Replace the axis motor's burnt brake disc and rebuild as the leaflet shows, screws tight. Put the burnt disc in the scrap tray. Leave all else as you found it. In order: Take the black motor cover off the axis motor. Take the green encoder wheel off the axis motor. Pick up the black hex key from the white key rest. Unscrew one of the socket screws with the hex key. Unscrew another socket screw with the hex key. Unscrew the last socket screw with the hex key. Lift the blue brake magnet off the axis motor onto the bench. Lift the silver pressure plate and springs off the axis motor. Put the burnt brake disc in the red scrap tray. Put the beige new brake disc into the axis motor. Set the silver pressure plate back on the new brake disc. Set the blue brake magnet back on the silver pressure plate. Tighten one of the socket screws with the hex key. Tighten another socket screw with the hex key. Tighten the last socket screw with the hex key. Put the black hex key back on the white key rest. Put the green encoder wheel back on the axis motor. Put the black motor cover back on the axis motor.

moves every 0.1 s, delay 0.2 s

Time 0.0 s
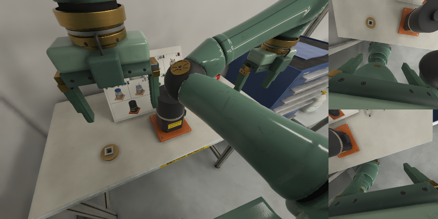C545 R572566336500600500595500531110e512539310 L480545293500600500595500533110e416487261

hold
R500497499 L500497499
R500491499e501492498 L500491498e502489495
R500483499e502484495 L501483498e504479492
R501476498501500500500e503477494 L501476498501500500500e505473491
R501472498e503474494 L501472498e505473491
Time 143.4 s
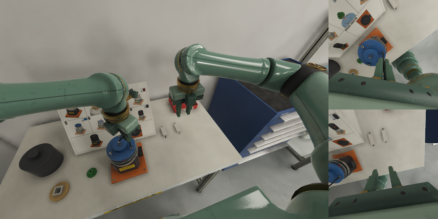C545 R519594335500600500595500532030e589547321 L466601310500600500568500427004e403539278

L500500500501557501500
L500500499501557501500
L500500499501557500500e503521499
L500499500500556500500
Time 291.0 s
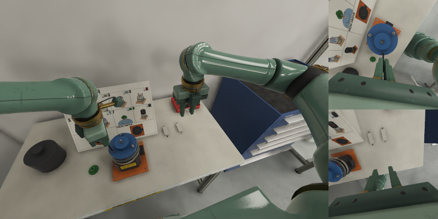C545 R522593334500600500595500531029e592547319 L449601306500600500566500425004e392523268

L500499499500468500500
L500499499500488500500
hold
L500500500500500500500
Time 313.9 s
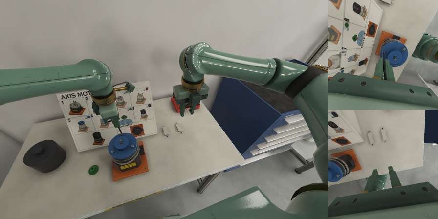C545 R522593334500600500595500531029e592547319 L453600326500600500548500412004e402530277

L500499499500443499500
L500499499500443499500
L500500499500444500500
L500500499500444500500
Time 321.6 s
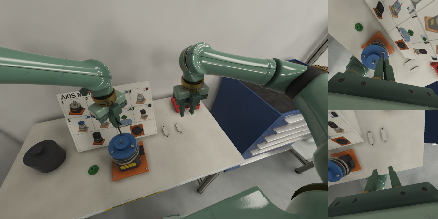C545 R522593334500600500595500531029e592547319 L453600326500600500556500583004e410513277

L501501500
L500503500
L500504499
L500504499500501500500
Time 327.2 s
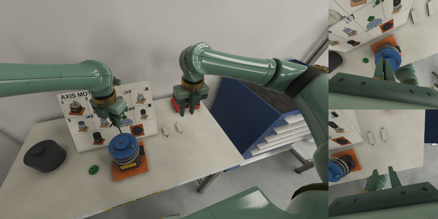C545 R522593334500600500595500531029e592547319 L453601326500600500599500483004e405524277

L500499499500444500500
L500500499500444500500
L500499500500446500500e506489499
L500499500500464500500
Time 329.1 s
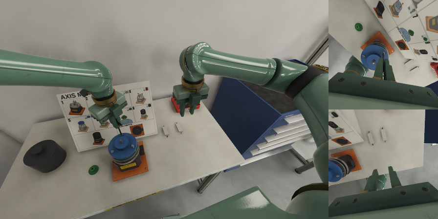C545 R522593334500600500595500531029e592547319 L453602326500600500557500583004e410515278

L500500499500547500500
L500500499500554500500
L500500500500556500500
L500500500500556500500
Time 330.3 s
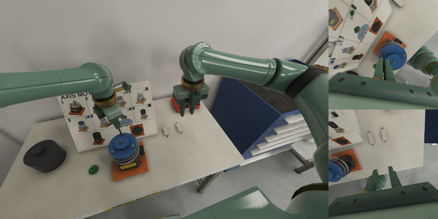C545 R522593334500600500595500531029e592547319 L453602326500600500545500411004e401535277

L500500500500555500500
L500500500501555500500
L500500500501555500500
L500500500501555500500
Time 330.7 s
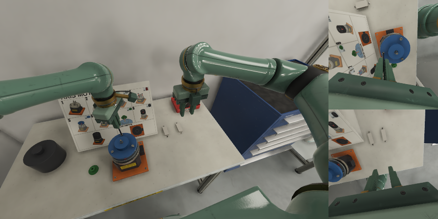C545 R522593334500600500595500531029e592547319 L453602326500600499468499405004e401541277

L500500500500555500500
L500500500501556500500
L500500500501555500500
L500500500501555500500
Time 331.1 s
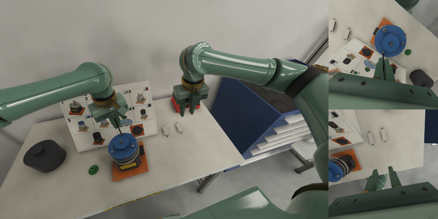C545 R522593334500600500595500531029e592547319 L453602326500600500410500457004e401548276

L500500500501555501500
L500500500501556501500
L500500500501556501500
L499500500501555500500
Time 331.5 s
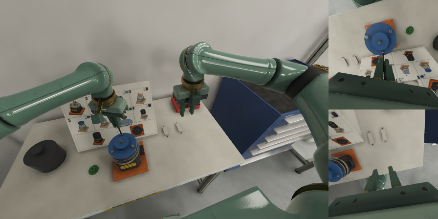C545 R522593334500600500595500531029e592547319 L453602326500600500406500535004e402554276

L499499500501544500500
L499496500500524500500
L499494500500507501500
L500494499500487501500
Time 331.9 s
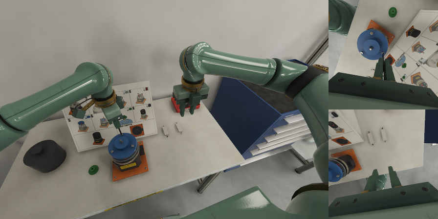C545 R522593334500600500595500531029e592547319 L453602326501600500450500586004e402558275

L501497499500466500500
L501498499500452499500
L500500499500447499500
L500500499499446499500
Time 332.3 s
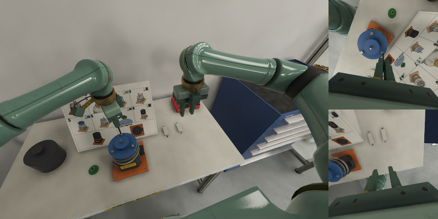C545 R522593334500600500595500531029e592547319 L453601326500600500427500568004e401553276

L500499499499446500500
L501499499500446500500
L501499499500446500500
L500500499500446499500
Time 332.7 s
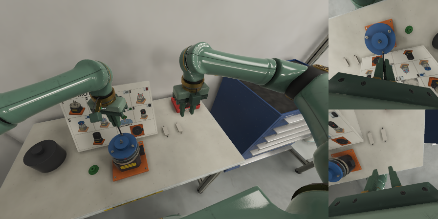C545 R522593334500600500595500531029e592547319 L453601326500600500400500498004e401547276

L500500500499447499500
L500499500499447499500
L501499499499446500500
L501499499500446500500
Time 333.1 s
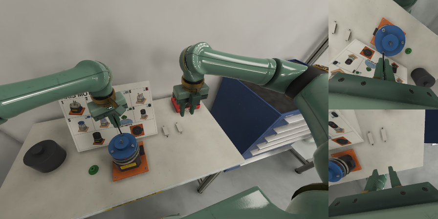C545 R522593334500600500595500531029e592547319 L453601326500600500430500428004e400541277

L500499499500446500500
L500499499500447500500
L500500499499447500500
L501500500499446499500
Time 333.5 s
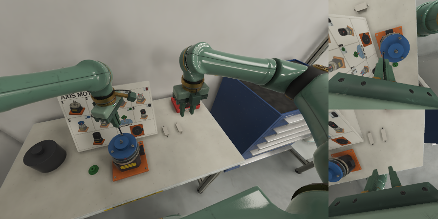C545 R522593334500600500595500531029e592547319 L453601326500600500501500400004e401534277

L500499500500446499500
L500499499500446500500
L500500499500446500500
L501500500500447500500
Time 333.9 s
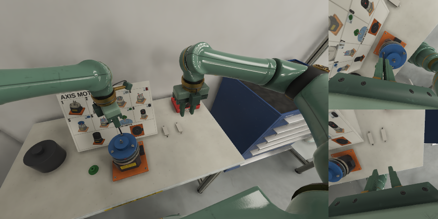C545 R522593334500600500595500531029e592547319 L453601326500600500571500429004e403528277

L501499500500447499500
L500499499500459499500
L500499499500480500500
hold
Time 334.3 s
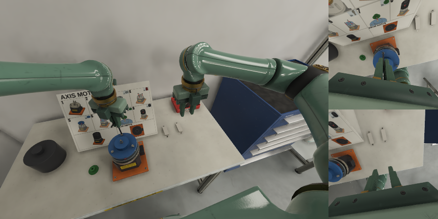C545 R522593334500600500595500531029e592547319 L453601326500600500600500498004e405522277

hold
hold
L500500499
L500502499
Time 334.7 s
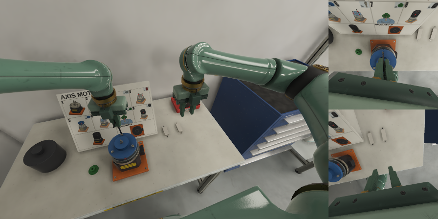C545 R522593334500600500595500531029e592547319 L453601326500600500600500507004e405522277

L500503499
L500503499
L500502499
L500502499
L500501499500507500500
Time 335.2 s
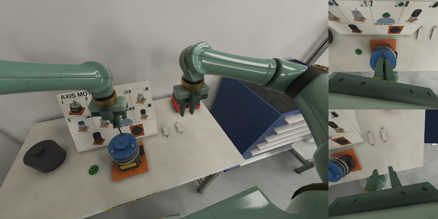C545 R522593334500600500595500531029e592547319 L453602326500600500600500507004e405523278

L500501500500518500500
L500500500500526500500
L500500500500528500500
L500500500500528500500
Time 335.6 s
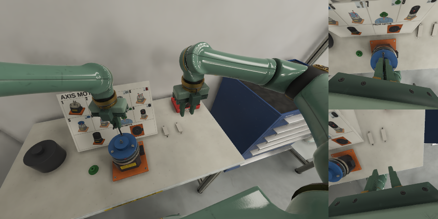C545 R522593334500600500595500531029e592547319 L453602326500600500600500490004e404525278

L500500500500528500500
L500500500500528499500
L500499500501528499500
L501499500501528500500
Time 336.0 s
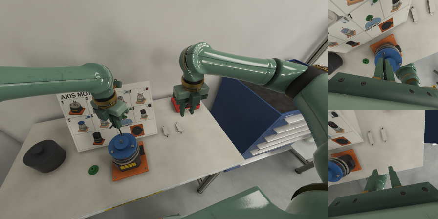C545 R522593334500600500595500531029e592547319 L453602326500600500590500456004e403528278

L501499500501528500500
L501499500500528500500
L501499500500528500500
L501499500501528500500
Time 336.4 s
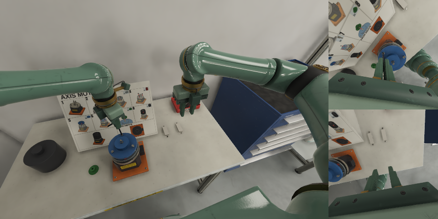C545 R522593334500600500595500531029e592547319 L453602326500600500561500421004e402532277

L501499500501528499500
L500499500500528499500
L501499500500528499500
L501500500501528500500
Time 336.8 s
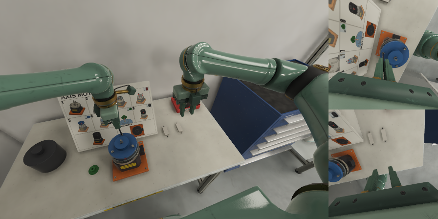C545 R522593334500600500595500531029e592547319 L453602326500600500524500403004e402536277

L501500500501528500500
L500500500501528500500
L500499500500528499500
L500499500500527499500
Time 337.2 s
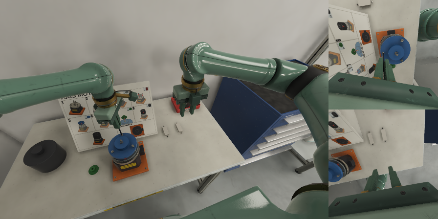C545 R522593334500600500595500531029e592547319 L453603326499600500484500401004e401539277

L500500500501528500500
L501500500501528500500
L500500500501528500500
L500499500500528500500
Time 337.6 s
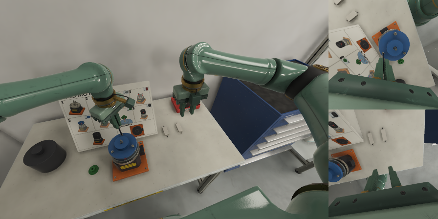C545 R522593334500600500595500531029e592547319 L453603326500600500451500413004e401542277

L500499500501528500500
L500499500501527500500
L500500500501528500500
L500500500501528500500
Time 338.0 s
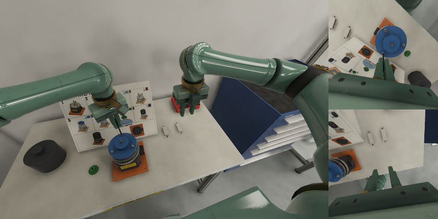C545 R522593334500600500595500531029e592547319 L453603326500600499420500440004e401545276

L500499500501528500500
L500499500500528500500
L500499500500529500500
L500499500501525501500
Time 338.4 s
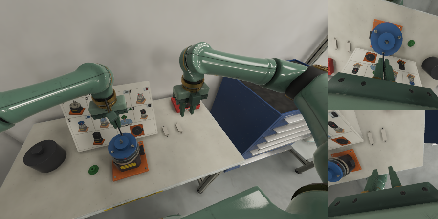C545 R522593334500600500595500531029e592547319 L453603326500600500402500480004e401549276

L500499499500496500500
hold
hold
hold
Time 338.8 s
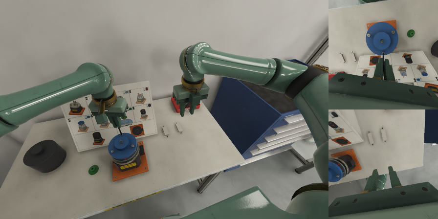C545 R522593334500600500595500531029e592547319 L453602326501600500400501493005e401549276

hold
L500497499
L500493499500496501500
L500490499500476501500
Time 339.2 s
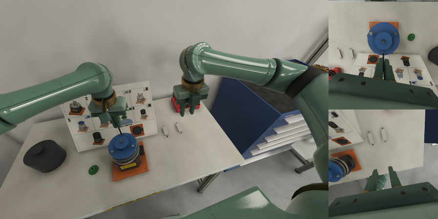C545 R522593334500600500595500531029e592547319 L453602326500600500400500492004e401549276

L501488499500454500500
L501488499500442499500
L502489498500440500500
L505492495499440500500
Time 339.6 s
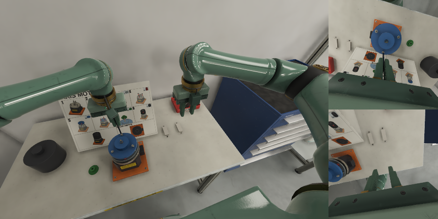C545 R522593334500600500595500531029e592547319 L453598326500600500413500450004e400541276

L509496491499440499500
L512499488500440499500
L514500485500439500500
L516500484499439500500
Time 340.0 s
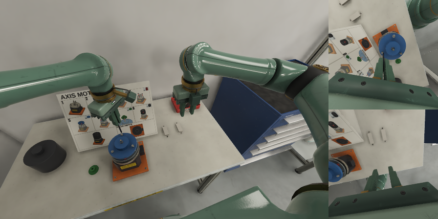C545 R522593334500600500595500531029e592547319 L455596323500600500481500402004e401532277

L517499483499439499500
L517499483499440499500
L515499484499440500500
L513500487499440500500
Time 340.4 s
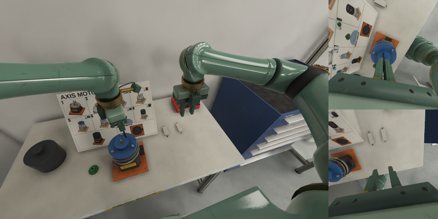C545 R522593334500600500595500531029e592547319 L462596317500600500564500423004e405522278

L511500490500439500500
L507502493500440500500
L503504496500440500500
L501505499500440500500
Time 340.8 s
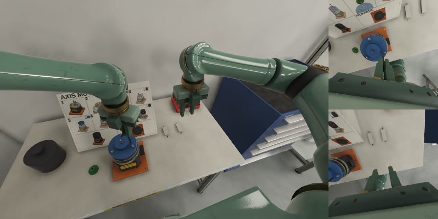C545 R522593334500600500595500531029e592547319 L467596312500600500600500499004e412512278

L500505499500440499500
L500505499500439500500
L500505499500443500500e522480497
L500503500500464500500e516487498
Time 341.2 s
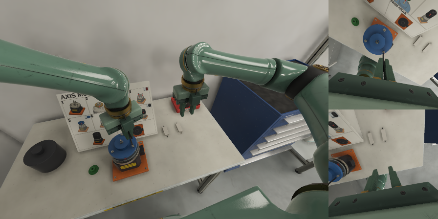C545 R522593334500600500595500531029e592547319 L468599312500600500566500576004e419504277

L500500500500486500500
hold
hold
L500499500
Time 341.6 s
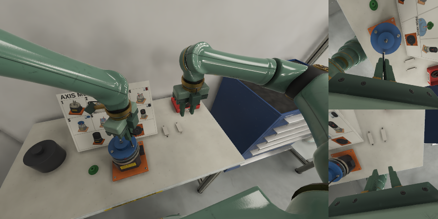C545 R522593334500600500595500531029e592547319 L468599312500600500527501596004e423501277

L500498501
hold
hold
hold
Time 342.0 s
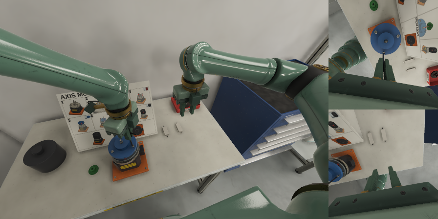C545 R522593334500600500595500531029e592547319 L468599312500600499528501596004e423501277

L501501500
L501502500
L500502500501500500500
hold
hold
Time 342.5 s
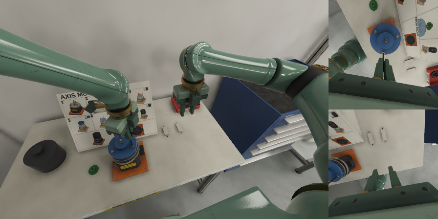C545 R522593334500600500595500531029e592547319 L468600313500600499528501596004e423501277

hold
hold
L500501500
L500502499
L500502499
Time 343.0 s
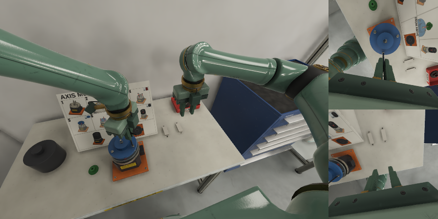C545 R522593334500600500595500531029e592547319 L468600313500600500528500596004e423501277

L500502499500512500500
L500501499500533500500
L500499499500549500500
L499499500500555500500
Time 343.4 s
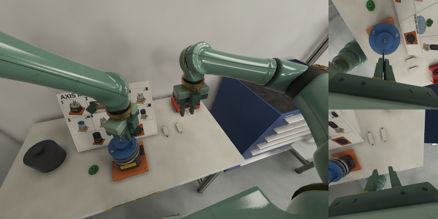C545 R522593334500600500595500531029e592547319 L468601312500600500539500592004e423502277

L499499500500556499500
L499499500500555499500
L500499500500556500500
L500499501500556500500
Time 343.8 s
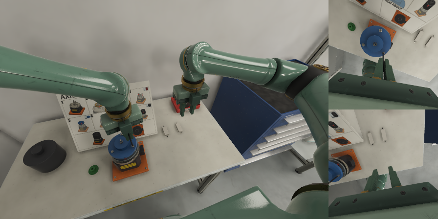C545 R522593334500600500595500531029e592547319 L468601312500600500596500528004e413513279

L500499501501556500500
L500500501501556500500
L501500501501555500500
L501500500501555500500
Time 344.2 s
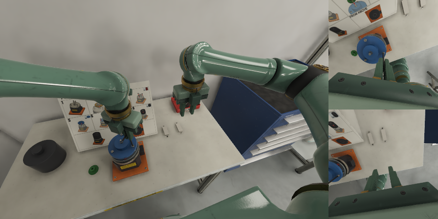C545 R522593334500600500595500531029e592547319 L467601312500600499586500450004e409521279

L500500500501555500500
L500500500501556500500
L500500500501556500500
L500500500501556499500
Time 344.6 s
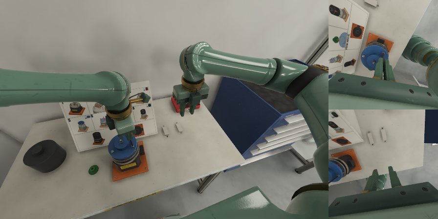C545 R522593334500600500595500531029e592547319 L467601312500600499524499403004e406529279

L500499501501556499500
L500499501501556500500
L501500501501556500500
L501501500501555500500
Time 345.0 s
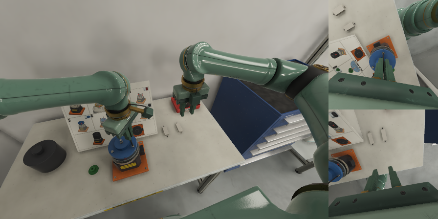C545 R522593334500600500595500531029e592547319 L468601313500600499446500416004e405537279

L500501499501556500500
L500501499501556500500
L500501499501556500500
L500501499500555500500
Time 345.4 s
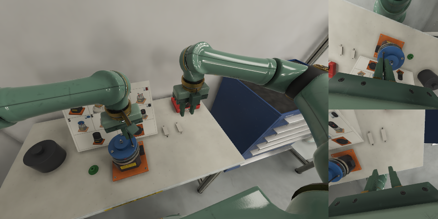C545 R522593334500600500595500531029e592547319 L467601313500600500402500480004e404544279

L500501499500556500500
L501501499500556500500
L501501499501556500500
L500501499501556500500
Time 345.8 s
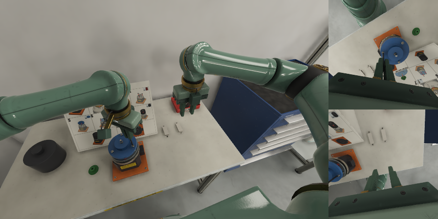C545 R522593334500600500595500531029e592547319 L467601313500600500417500556004e405551278

L500499499500544500500
L501497499500523500500
L501495500500506500500
L501495500500484500500
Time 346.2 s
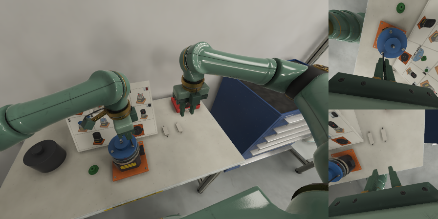C545 R522593334500600500595500531029e592547319 L467600313500600500464500593004e405555277

L500497499500461500500e499487502
L500499499500448500500
L500499499499444500500
L500499500499443500500
